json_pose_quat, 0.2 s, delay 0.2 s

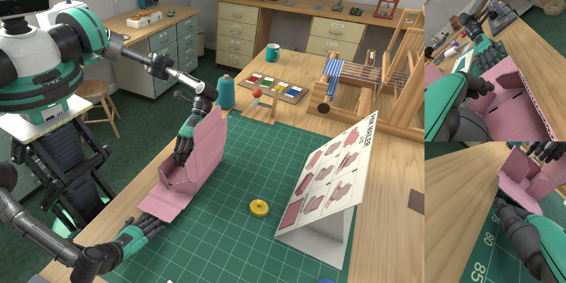R 554 -161 854, -3 22 -97, -10 97 22, 27, tips 56 104 74, 26 141 101, 5 150 106, -18 145 98, -40 123 85. L 512 143 974, 3 -20 -98, -14 97 -20, 96, tips 15 14 122, 21 -106 124, 4 -108 124, -12 -109 120, -27 -105 102. Base. Camera 949 -414 1615, -39 66 -64, 85 53 3
{"right": {"position": [0.554, -0.161, 0.854], "rotation": [0.007, 0.052, -0.992, -0.113], "gripper": 0.027, "thumb": [0.056, 0.104, 0.074], "index": [0.026, 0.141, 0.101], "middle": [0.005, 0.150, 0.106], "ring": [-0.018, 0.145, 0.098], "little": [-0.040, 0.123, 0.085]}, "left": {"position": [0.512, 0.143, 0.974], "rotation": [0.006, -0.072, 0.992, -0.102], "gripper": 0.096, "thumb": [0.015, 0.014, 0.122], "index": [0.021, -0.106, 0.124], "middle": [0.004, -0.108, 0.124], "ring": [-0.012, -0.109, 0.120], "little": [-0.027, -0.105, 0.102]}, "base": [0.000, 0.000, 0.000]}

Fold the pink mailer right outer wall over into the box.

{"right": {"position": [0.553, -0.161, 0.854], "thumb": [0.057, 0.104, 0.075], "index": [0.027, 0.143, 0.098], "middle": [0.005, 0.153, 0.102], "ring": [-0.018, 0.145, 0.097]}, "left": {"position": [0.521, 0.081, 0.959], "rotation": [0.016, -0.095, 0.984, -0.149], "index": [0.021, -0.108, 0.124], "ring": [-0.012, -0.108, 0.120], "little": [-0.028, -0.106, 0.101]}}
